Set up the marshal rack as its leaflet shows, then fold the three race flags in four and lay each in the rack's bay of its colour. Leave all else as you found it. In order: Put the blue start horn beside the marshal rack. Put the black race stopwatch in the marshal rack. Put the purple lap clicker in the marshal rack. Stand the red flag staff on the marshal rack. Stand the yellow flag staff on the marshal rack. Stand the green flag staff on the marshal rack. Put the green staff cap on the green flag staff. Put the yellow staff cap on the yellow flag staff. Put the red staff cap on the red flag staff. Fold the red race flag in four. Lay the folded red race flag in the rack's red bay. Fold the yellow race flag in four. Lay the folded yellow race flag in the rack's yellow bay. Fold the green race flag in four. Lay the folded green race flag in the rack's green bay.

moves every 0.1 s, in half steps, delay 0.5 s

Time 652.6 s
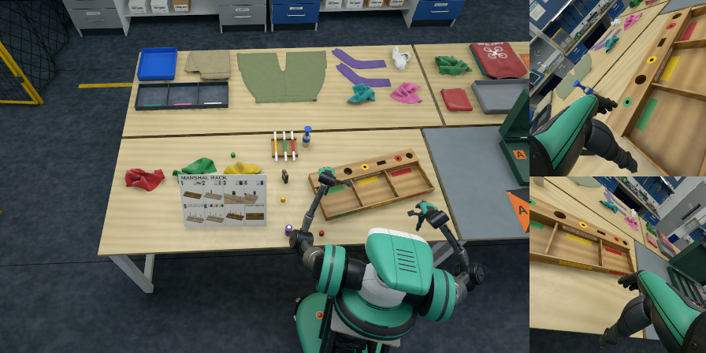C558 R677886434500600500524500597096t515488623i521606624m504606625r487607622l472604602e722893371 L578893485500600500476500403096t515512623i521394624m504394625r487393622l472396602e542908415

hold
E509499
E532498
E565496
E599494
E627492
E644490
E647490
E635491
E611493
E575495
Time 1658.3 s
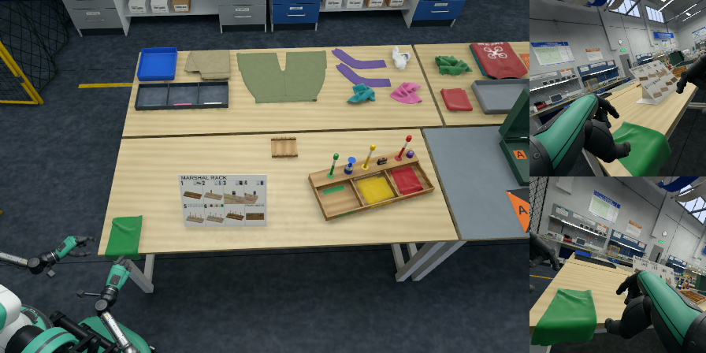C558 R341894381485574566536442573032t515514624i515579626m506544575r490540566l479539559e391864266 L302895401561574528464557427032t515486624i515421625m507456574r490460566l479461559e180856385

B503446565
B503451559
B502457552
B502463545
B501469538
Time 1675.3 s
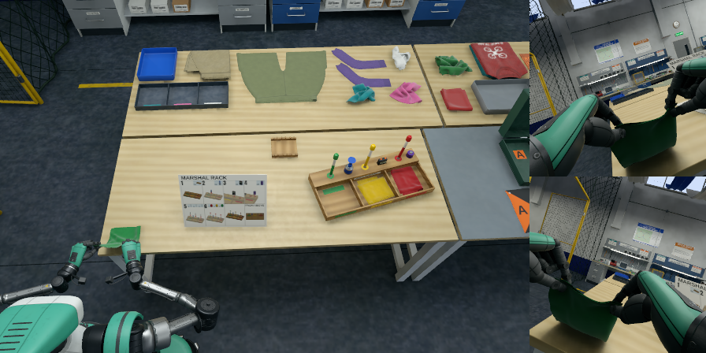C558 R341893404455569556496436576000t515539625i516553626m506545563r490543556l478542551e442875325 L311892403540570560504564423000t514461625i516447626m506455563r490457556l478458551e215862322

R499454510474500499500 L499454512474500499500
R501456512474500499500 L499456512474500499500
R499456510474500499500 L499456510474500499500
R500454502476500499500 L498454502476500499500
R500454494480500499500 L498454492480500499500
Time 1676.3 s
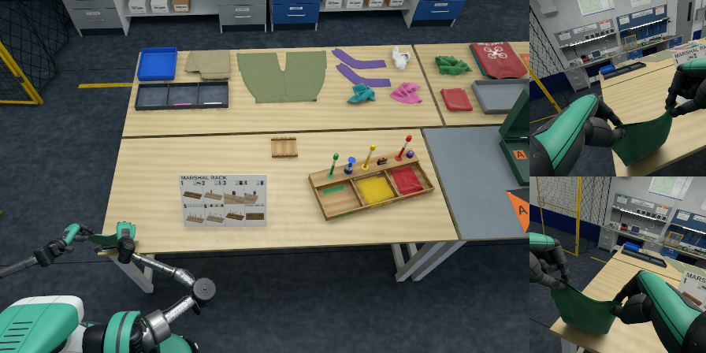C558 R341871408457588521496475597000t515539625i516553626m506545563r490543556l478542551e439859341 L310871407542588525505525403000t514461625i516447626m506455563r490457556l478458551e216844331

R504468470490498499500 L502468468490502499500
R504470464492500500500 L502470462494502500500
R502470464494500500500 L502472462494500500500
R500470464494500500500 L504472464494500500500
R502472464494500500500 L504472466492500500500
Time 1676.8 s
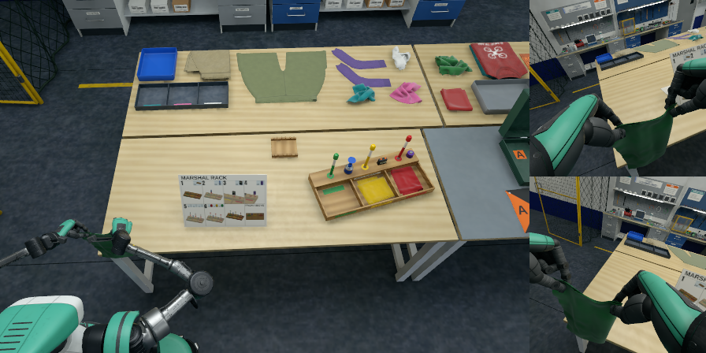C558 R341860405457590507496490599000t515539625i516553626m506545563r490543556l478542551e437852346 L310860403542590511505509401000t514461625i516447626m506455563r490457556l478458551e217837333

R502472464494500500500 L502472466494500500500
R502474466494500500500 L502474466494500500500
R501482478 L501484476
hold
hold
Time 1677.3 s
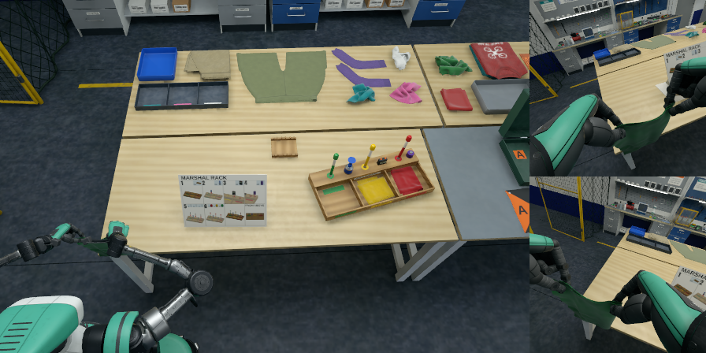C558 R341853396457590502495496600000t515539625i516553626m506545563r490543556l478542551e437849347 L311853394542590505505504400000t514461625i516447626m506455563r490457556l478458551e217834332

hold
hold
L500498500
hold
hold
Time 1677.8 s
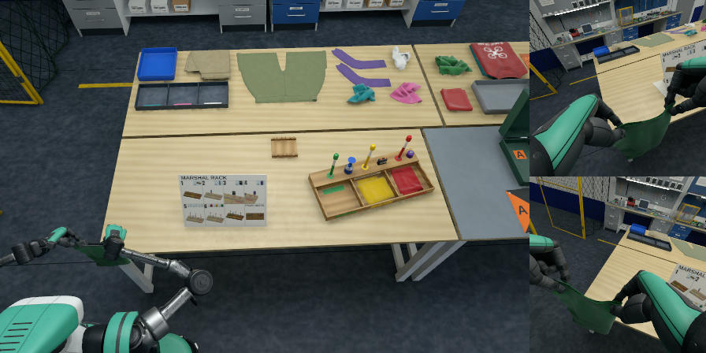C558 R342848390457590499495499600000t515539625i516553626m506545563r490543556l478542551e437846348 L312848388543590502505500400000t514461625i516447626m506455563r490457556l478458551e216832331

hold
hold
hold
hold
hold
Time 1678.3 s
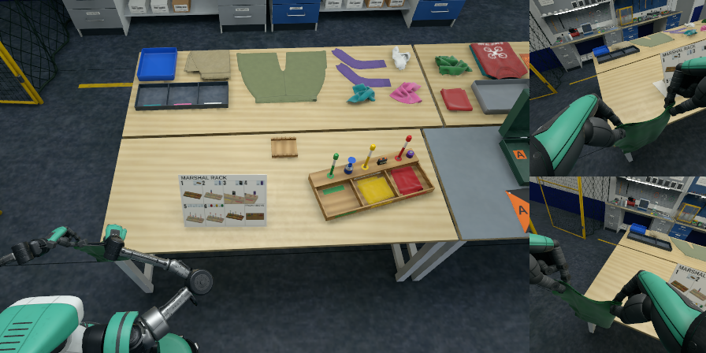C558 R342848390457590499495499600000t515539625i516553626m506545563r490543556l478542551e437846348 L312848388543590502505500400000t514461625i516447626m506455563r490457556l478458551e216832331

hold
hold
hold
hold
hold
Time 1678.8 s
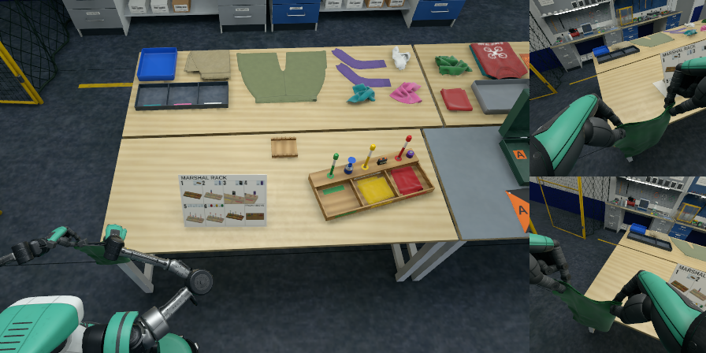C558 R342848390457590499495499600000t515539625i516553626m506545563r490543556l478542551e437846348 L312848388543590502505500400000t514461625i516447626m506455563r490457556l478458551e216832331

hold
hold
hold
hold
hold
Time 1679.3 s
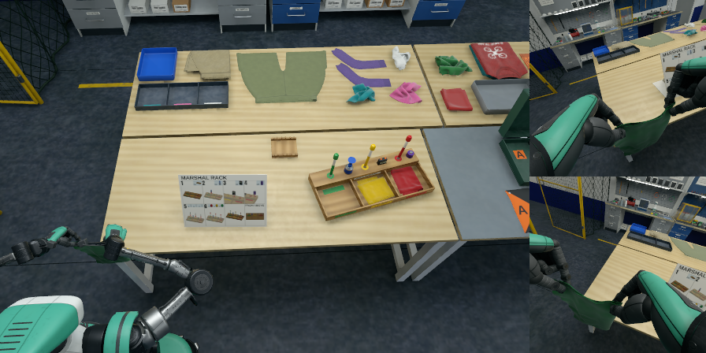C558 R342848390457590499495499600000t515539625i516553626m506545563r490543556l478542551e437846348 L312848388543590502505500400000t514461625i516447626m506455563r490457556l478458551e216832331

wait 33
B500498500
B500494500
B500489500
B501484500
B501480500
B501475500
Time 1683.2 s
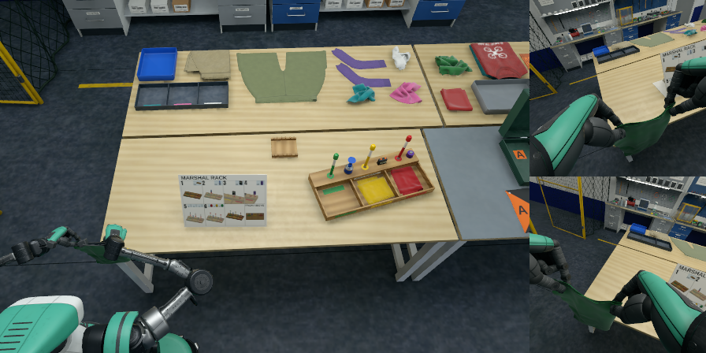C558 R342848390457590499495499600000t515539625i516553626m506545563r490543556l478542551e437846348 L312848388543590502505500400000t514461625i516447626m506455563r490457556l478458551e216832331

B501470500
B502466500
B502462500
B502458501
B502453501
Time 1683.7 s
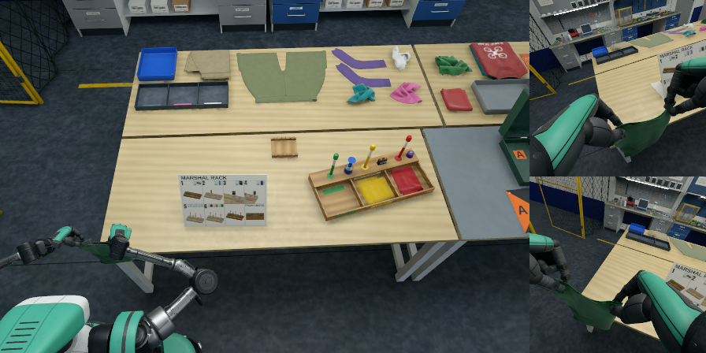C558 R348848391458591499495499600000t515539625i516553626m506545563r490543556l478542551e443846348 L317848389543590502505500400000t514461625i516447626m506455563r490457556l478458551e222832332

B502450500
B502446500
B502443500
B502440500
B502438500
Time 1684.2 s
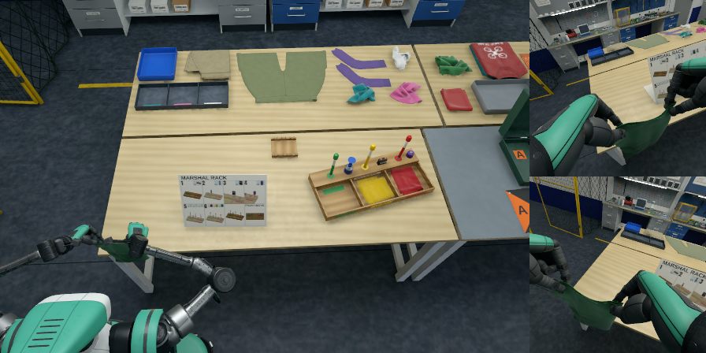C558 R365848392458591499495499600000t515539625i516553626m506545563r490543556l478542551e460846350 L335848391543590502505500400000t514461625i516447626m506455563r490457556l478458551e240832333

B503436501
B503434501
B503432500
B503430500
B503429500
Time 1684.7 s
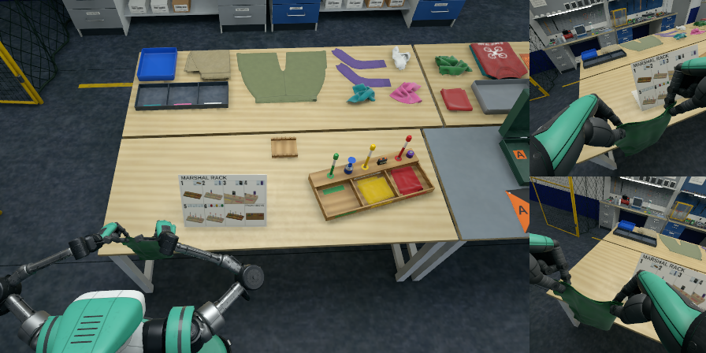C558 R393848395458591499495499600000t515539625i516553626m506545563r490543556l478542551e488846352 L363848393543590502505500400000t514461625i516447626m506455563r490457556l478458551e267832336

B503428500
B503428500
B503428501
B503428501
B503429500
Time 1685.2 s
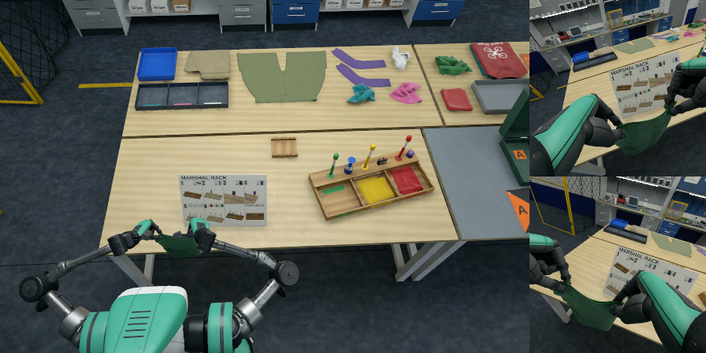C558 R426848398458591499495499600000t515539625i516553626m506545563r490543556l478542551e521846356 L396848396543590502505500400000t514461625i516447626m506455563r490457556l478458551e301832339

B503430500
B502431500
B502432500
B503435500
B503437501
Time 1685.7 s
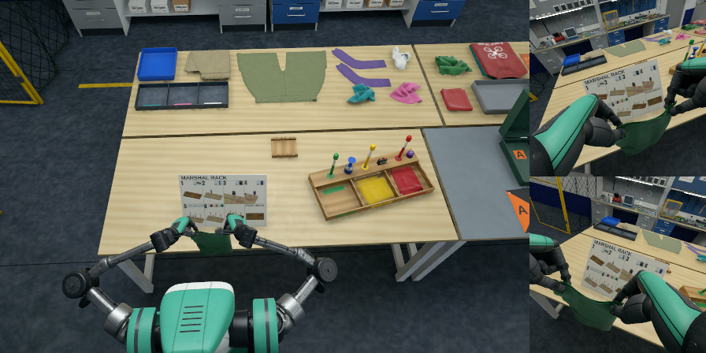C558 R462848401457590498495499600000t515539625i516553626m506545563r490543556l478542551e558846359 L432848400543590502505500400000t514461625i516447626m506455563r490457556l478458551e337832342

B503439501
B502442500
B502445500
R498498498 B502449500
B502452500
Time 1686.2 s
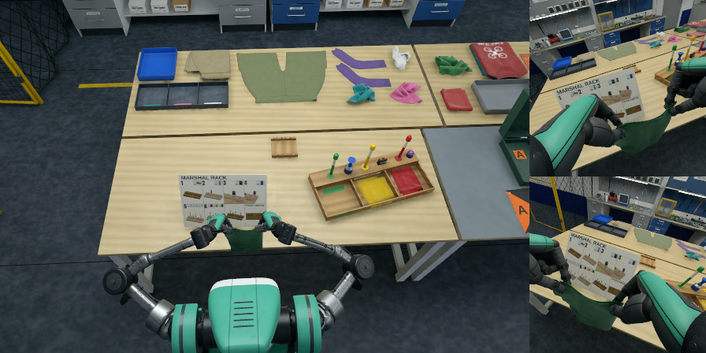C558 R497848404457590499495499600000t515539625i516553626m506545563r490543556l478542551e592846363 L467848403543590503505500400000t514461625i516447626m506455563r490457556l478458551e372832345

B502456500
B502460500
B502464500
B501468500
B501473501
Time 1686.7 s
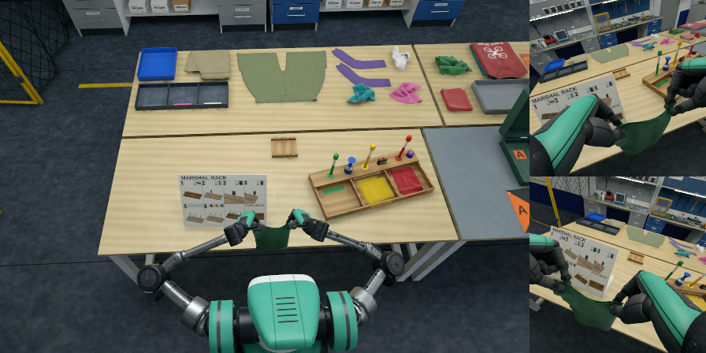C558 R526848407457590498495499600000t515539625i516553626m506545563r490543556l478542551e621846365 L496848405543590503505500400000t514461625i516447626m506455563r490457556l478458551e401832348

B501478500
B500482500
B500487500
B500492500
hold
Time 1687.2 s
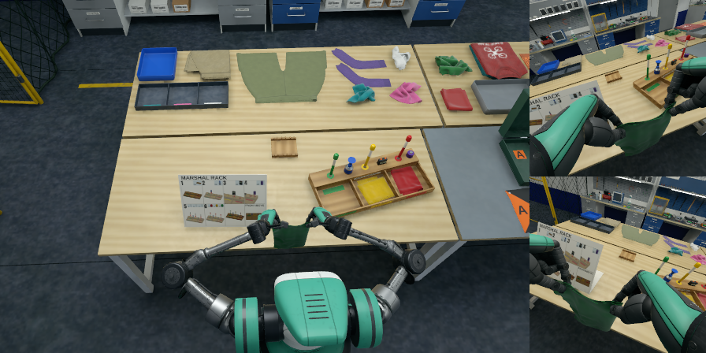C558 R546848409457590498495499600000t515539625i516553626m506545563r490543556l478542551e641846367 L516848408543590503505500400000t514461625i516447626m506455563r490457556l478458551e420832350

B501494502
B504486505
B506475509
R512502503498500500500 B509466512
B511457515
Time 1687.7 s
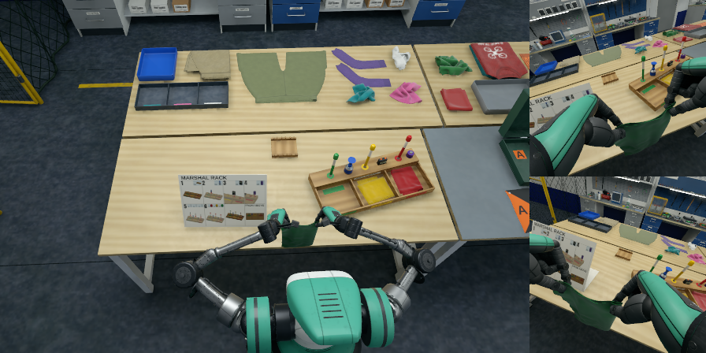C558 R554848410457590498495499600000t515539625i516553626m506545563r490543556l478542551e649846368 L524848408542591503505500400000t514461625i516447626m506455563r490457556l478458551e429832351

B513449518
R502500502 B514442520
B516436522
B517432523
B518430525
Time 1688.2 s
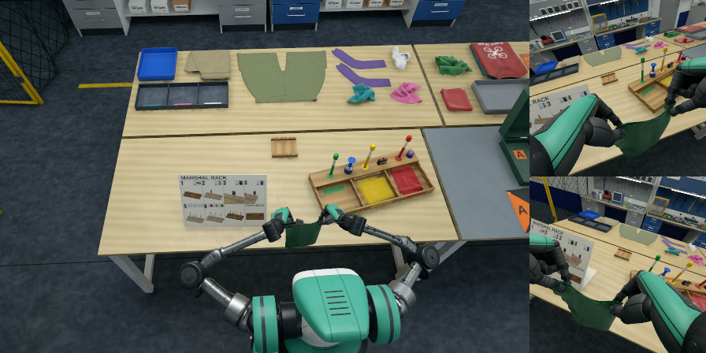C558 R559848413458591497492500600000t515539625i516553626m506545563r490543556l478542551e656846373 L529848410543590504508500400000t514461625i516447626m506455563r490457556l478458551e436832351

B519429525
B519429525
B517431524
B516435522
B515440520
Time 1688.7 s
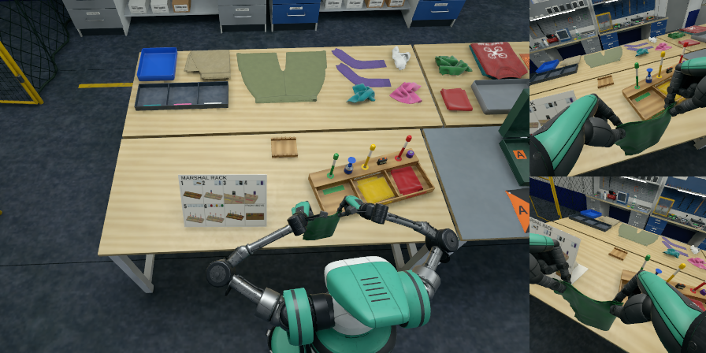C558 R581848423459591494485500599000t515539625i516553626m506545563r490543556l478542551e680846391 L551848418542590507515500401000t514461625i516447626m506455563r490457556l478458551e462832352

B514447518
B511455516
B509463513
B506473510
L497498495500500500500 B504483506
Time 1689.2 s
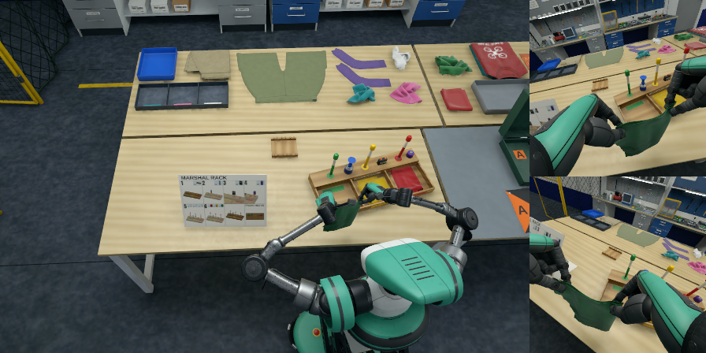C558 R605848438459591490477500597000t515539625i516553626m506545563r490543556l478542551e706846414 L576848431541590510523500403000t514461625i516447626m506455563r490457556l478458551e493832357

hold
hold
hold
hold
hold
